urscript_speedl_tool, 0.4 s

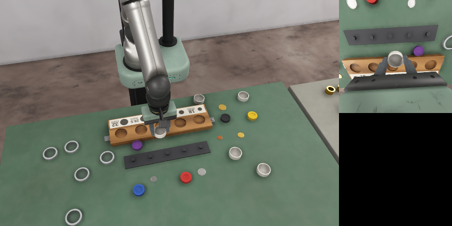R -31 835 612, 0 100 -1, -97 0 -26, 44. Base. Camera 919, 0 77 64, 100 0 0

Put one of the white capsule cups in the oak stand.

speedl(in_tool([-0.139, 0.130, 0.032, -0.02, 0.01, 0.04]), a=5)
rq_move(175)
set_base([0.000, 0.000, 0.000])
